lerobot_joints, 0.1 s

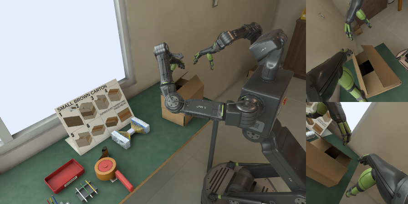R joints 127 43 -91 124 85 -87 80, 412 -117 320, 9 0 -100, 100 3 9, 96, tips 15 -12 123, 21 106 124, 4 106 125, -13 107 122, -28 104 102. L joints 87 21 -45 73 98 -101 -30, 498 64 309, -5 -1 -100, -3 100 0, 96, tips 15 37 106, 21 -130 108, 4 -130 108, -13 -131 104, -30 -124 84. Torso joints 323. Base. Camera -116 1032 942, 52 -62 -58, -79 -61 -6
{"right_j1.pos": 127.2, "right_j2.pos": 43.1, "right_j3.pos": -90.8, "right_j4.pos": 124.3, "right_j5.pos": 84.8, "right_j6.pos": -87.5, "right_j7.pos": 80.2, "right_grip.pos": 100, "right_thumb_x.pos": 15.4, "right_thumb_y.pos": -12.2, "right_thumb_z.pos": 122.9, "right_index_x.pos": 20.6, "right_index_y.pos": 106.3, "right_index_z.pos": 123.9, "right_middle_x.pos": 4.0, "right_middle_y.pos": 106.5, "right_middle_z.pos": 125.5, "right_ring_x.pos": -12.6, "right_ring_y.pos": 106.7, "right_ring_z.pos": 121.7, "right_little_x.pos": -28.4, "right_little_y.pos": 104.3, "right_little_z.pos": 102.3, "left_j1.pos": 87.1, "left_j2.pos": 20.6, "left_j3.pos": -45.5, "left_j4.pos": 73.4, "left_j5.pos": 98.4, "left_j6.pos": -101.3, "left_j7.pos": -30.3, "left_grip.pos": 100, "left_thumb_x.pos": 14.5, "left_thumb_y.pos": 36.5, "left_thumb_z.pos": 106.5, "left_index_x.pos": 21.0, "left_index_y.pos": -129.6, "left_index_z.pos": 107.6, "left_middle_x.pos": 3.9, "left_middle_y.pos": -130.3, "left_middle_z.pos": 108.5, "left_ring_x.pos": -12.6, "left_ring_y.pos": -130.9, "left_ring_z.pos": 104.3, "left_little_x.pos": -30.4, "left_little_y.pos": -124.3, "left_little_z.pos": 84.3, "t1.pos": 323.4, "forward.pos": 0.0, "left.pos": 0.0, "turn_left.pos": 0.0}

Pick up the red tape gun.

{"right_j1.pos": 127.5, "right_j2.pos": 44.2, "right_j3.pos": -90.5, "right_j4.pos": 123.7, "right_j5.pos": 85.3, "right_j6.pos": -87.8, "right_j7.pos": 78.4, "right_grip.pos": 100, "right_thumb_x.pos": 15.6, "right_thumb_y.pos": -11.6, "right_thumb_z.pos": 122.9, "right_index_x.pos": 20.7, "right_index_y.pos": 106.5, "right_index_z.pos": 124.3, "right_middle_x.pos": 4.0, "right_middle_y.pos": 106.3, "right_middle_z.pos": 125.5, "right_ring_x.pos": -12.7, "right_ring_y.pos": 107.3, "right_ring_z.pos": 121.9, "right_little_x.pos": -28.3, "right_little_y.pos": 104.5, "right_little_z.pos": 102.3, "left_j1.pos": 87.7, "left_j2.pos": 20.8, "left_j3.pos": -45.1, "left_j4.pos": 73.1, "left_j5.pos": 98.8, "left_j6.pos": -102.2, "left_j7.pos": -30.1, "left_grip.pos": 100, "left_thumb_x.pos": 14.6, "left_thumb_y.pos": 36.7, "left_thumb_z.pos": 106.4, "left_index_x.pos": 20.9, "left_index_y.pos": -129.9, "left_index_z.pos": 107.4, "left_middle_x.pos": 4.5, "left_middle_y.pos": -130.4, "left_middle_z.pos": 108.2, "left_ring_x.pos": -12.6, "left_ring_y.pos": -131.0, "left_ring_z.pos": 104.3, "left_little_x.pos": -30.7, "left_little_y.pos": -125.1, "left_little_z.pos": 83.0, "t1.pos": 323.3, "forward.pos": 0.0, "left.pos": 0.1, "turn_left.pos": 0.0}
